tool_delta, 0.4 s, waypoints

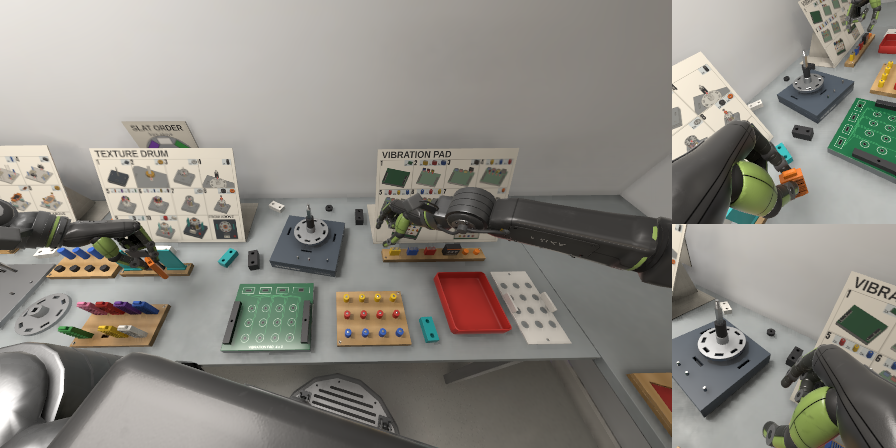R 122 448 363, -41 91 -7, -18 0 98, 28, tips 15 17 124, 15 77 125, 6 43 74, -10 40 66, -21 39 59. L -418 431 270, 32 92 -20, -57 2 -82, 0, tips 15 -36 124, 16 -55 125, 6 -45 63, -10 -43 56, -22 -42 51. Base. Camera 613, 0 75 66, 100 0 0

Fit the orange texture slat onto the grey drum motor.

R500500500t500500500i500500499m500500500r500500500l500500500 L546370518481502549501t505471487i506528485m500501500r500500500l500500500 B500500500
